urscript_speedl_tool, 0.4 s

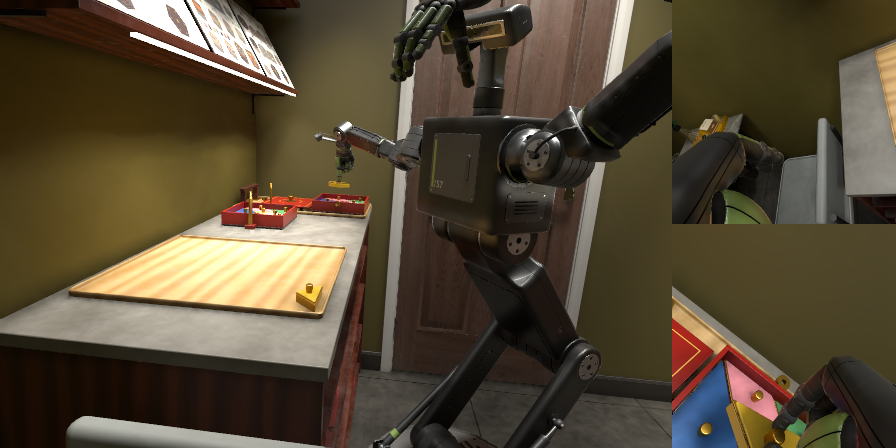R 25 199 1801, 0 100 0, 10 0 100, 2, tips 17 34 124, 17 57 126, 7 45 63, -10 43 56, -22 42 51. L 136 -81 634, 0 100 0, 93 0 38, 96, tips 15 12 123, 21 -106 124, 4 -106 125, -13 -107 122, -28 -104 102. Base. Camera 1196, 1 22 98, 100 -4 0

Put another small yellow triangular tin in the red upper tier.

speedl(in_tool([-0.029, 0.062, 0.083, 0.01, 0.00, 0.42]), a=5) # right
rq_move(255) # right
set_thumb([0.000, 0.000, 0.000]) # right
set_index([0.000, 0.000, 0.000]) # right
set_middle([0.000, 0.000, 0.000]) # right
set_ring([0.000, 0.000, 0.000]) # right
set_little([0.000, 0.000, 0.000]) # right
speedl(in_tool([0.000, -0.001, 0.000, 0.00, 0.00, 0.00]), a=5) # left
rq_move(0) # left
set_thumb([0.000, 0.000, 0.000]) # left
set_index([0.000, 0.000, 0.000]) # left
set_middle([0.000, 0.000, 0.000]) # left
set_ring([0.000, 0.000, 0.000]) # left
set_little([0.000, 0.000, 0.000]) # left
set_base([0.000, 0.000, 0.000])
